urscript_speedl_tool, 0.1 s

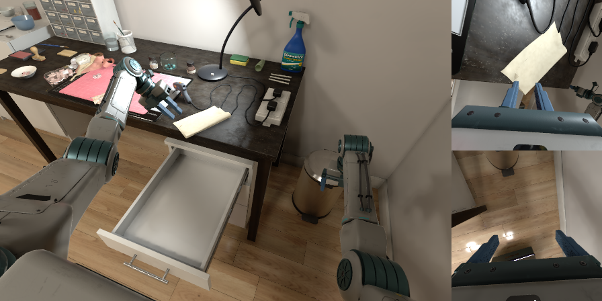R 395 702 473, 14 99 -7, 86 -16 -48, 110. L -187 556 721, 62 79 -3, 79 -62 -4, 30. Head 21 46. Camera 1371, 0 72 69, 100 0 0

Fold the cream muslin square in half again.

speedl(in_tool([0.000, 0.000, 0.000, 0.00, 0.00, 0.00]), a=5) # right
rq_move(0) # right
speedl(in_tool([0.002, 0.037, -0.010, 0.10, -0.19, 0.53]), a=5) # left
rq_move(184) # left
set_head([0.00, 0.00])
